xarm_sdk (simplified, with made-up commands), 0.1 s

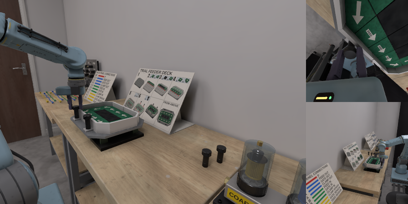R 316 318 118, 0 0 -100, 88 -48 0, 28. Base. Camera 124 -380 315, 64 73 -26, 75 -66 2
arm.set_servo_cartesian([315.5, 318.0, 117.6, 179.9, -0.1, 61.5])
arm.set_gripper_position(336)
base.move(0.0, 0.0, 0.0)

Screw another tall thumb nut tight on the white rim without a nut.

arm.set_servo_cartesian([318.5, 317.8, 118.2, 180.0, -0.1, 63.5])
arm.set_gripper_position(427)
